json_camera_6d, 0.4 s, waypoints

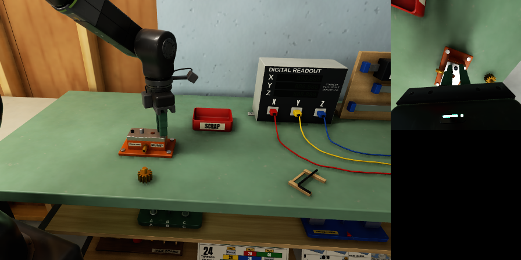R -92 -1 711, -1 87 50, 37 47 -80, 15. Camera 415, 2 -87 -49
{"arm": {"position": [-0.092, -0.001, 0.711], "rotation": [0.928, -0.175, 0.328, 0.371, 0.465, -0.803], "gripper": 0.015}}

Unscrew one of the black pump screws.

{"arm": {"position": [-0.092, -0.001, 0.712], "rotation": [0.928, -0.176, 0.329, 0.373, 0.466, -0.803], "gripper": 0.012}}
